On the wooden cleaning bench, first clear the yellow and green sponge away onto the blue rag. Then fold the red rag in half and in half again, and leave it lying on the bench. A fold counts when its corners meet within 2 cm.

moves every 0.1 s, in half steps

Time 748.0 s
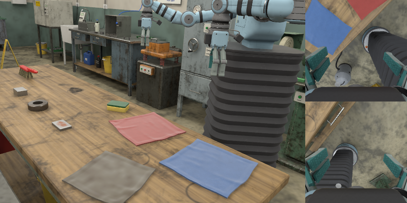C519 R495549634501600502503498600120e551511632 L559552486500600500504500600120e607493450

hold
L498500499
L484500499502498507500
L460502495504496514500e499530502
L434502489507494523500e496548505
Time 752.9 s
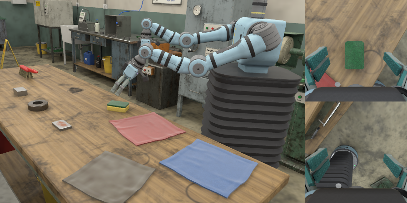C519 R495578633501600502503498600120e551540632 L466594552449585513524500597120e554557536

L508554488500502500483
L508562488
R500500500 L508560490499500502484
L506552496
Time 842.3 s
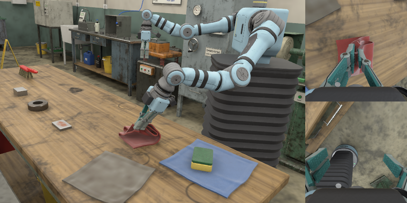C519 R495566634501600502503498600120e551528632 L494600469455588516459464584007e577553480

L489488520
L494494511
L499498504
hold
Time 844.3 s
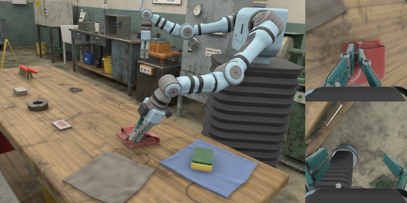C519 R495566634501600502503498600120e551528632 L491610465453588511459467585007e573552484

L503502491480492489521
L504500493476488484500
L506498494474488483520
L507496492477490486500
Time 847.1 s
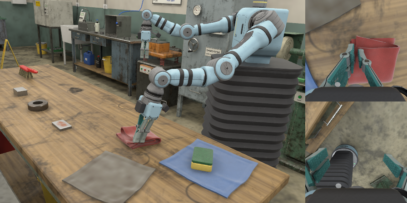C519 R495566634501600502503498600120e551528632 L494610463473596493447491584008e566549490

hold
L502500501500500500495
L502500501
hold
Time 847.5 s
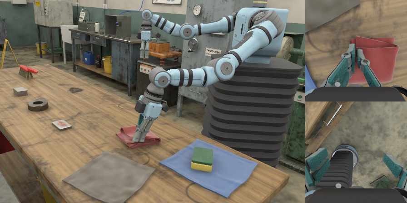C519 R495566634501600502503498600120e551528632 L494610463472596494447490584003e566549489

hold
L502496501
L505486504503500497500
L508474509504500493500
L510468509505500491500
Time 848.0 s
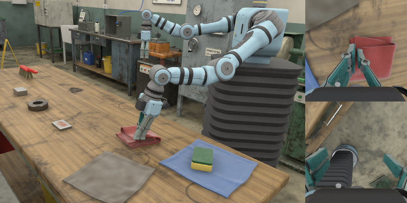C519 R495567634501600502503498600120e551528632 L494607464474597495447490584003e566549489

L510468509505502491500
L507480504
L502494501503500499500
hold
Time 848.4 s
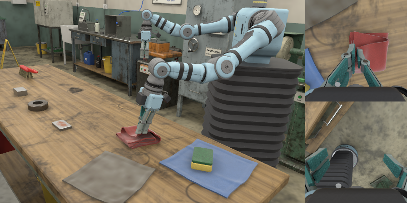C519 R495566634501600502503498600120e551528632 L496603466478598498447490584003e565548488

hold
hold
hold
L511490506502492494500
L524480510504482489500
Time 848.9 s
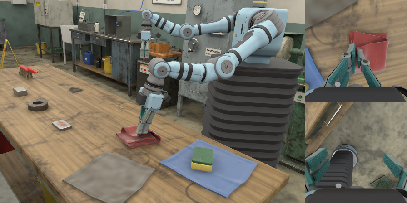C519 R494567634501600502503498600120e551528632 L497602466479598498445490583003e565548488

L536478512507474485500
L544482514509470484500
L548490514509468484500
L551498513511466487500
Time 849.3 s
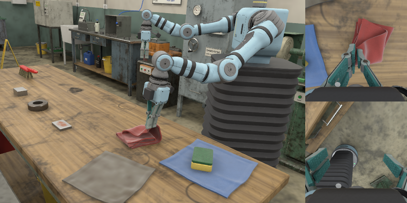C519 R495567634501600502503498600120e551528632 L504598468488599499430492571003e569551487

L553508511510464489500
L553518511509464490500
L550526508506466494500
L545532504505466497500
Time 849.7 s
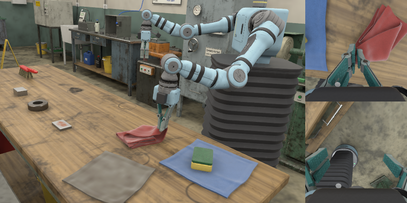C519 R495567634501600502503498600120e551528632 L517601471494600502412494546003e578556483

L536538499503468499500
L526540498501474498500
L516538495500482500500
L511532491501488503515
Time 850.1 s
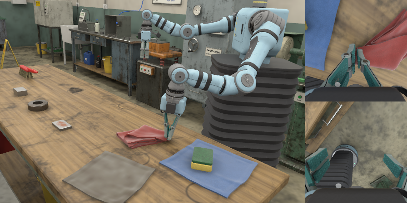C519 R495566634501600502503498600120e551528632 L523610471494600502404494528003e584560481

L511520491
L515508494500498500527
L516498497499498496500
L516490497498500493507
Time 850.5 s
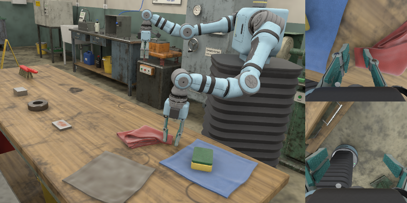C519 R495566634501600502503498600120e551528632 L526613469494600502403494525034e587560479

L509470499497504495500
L501452498499510497504
L477448492497522503500
L453456489493534508503
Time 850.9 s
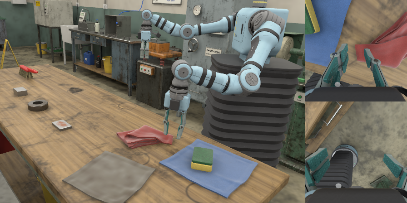C519 R495566634501600502503498600120e551528632 L525604468495600500406495534039e585557478

L437478486491540510500
L427494480487542513504
L422500481487544515500
L423500485487542515503
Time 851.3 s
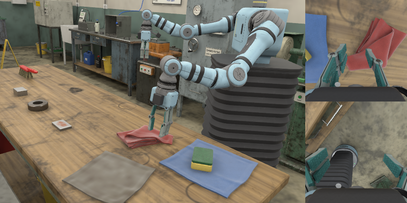C519 R494567634501600502503498600120e551528632 L509601464487599497422492562046e574553483

L432498484487538515500
L438498484489534515500
L449500487489528513500
L459500491491524510500
